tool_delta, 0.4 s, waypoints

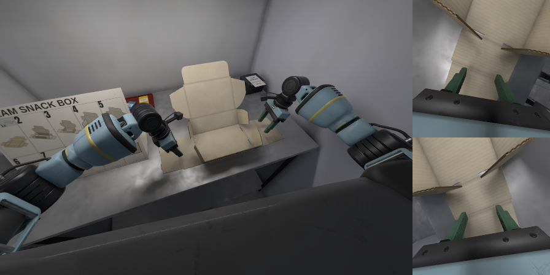R 280 495 451, -26 96 -6, -14 3 99, 65. L -126 495 321, 25 96 10, 46 -3 -89, 64. Base. Head -11 53. Camera 544, 0 80 60, 100 0 0

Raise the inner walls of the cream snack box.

R466506502489488594507 L467494503512488405507 B500500500
